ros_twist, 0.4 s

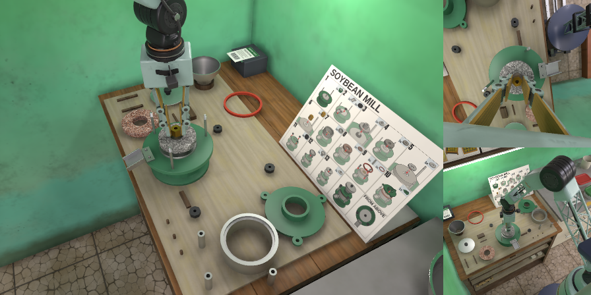R 668 251 169, 0 0 -100, -94 34 0, 29. Base. Camera 463 -462 835, 31 62 -72, 90 -44 0

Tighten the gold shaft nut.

twist: {linear: {x: 0.001, y: 0.001, z: 0.000}, angular: {x: -0.01, y: 0.01, z: -1.41}}
gripper: {position: 0.043}
cmd_vel: {linear: {x: 0.000, y: 0.000}, angular: {z: 0.000}}
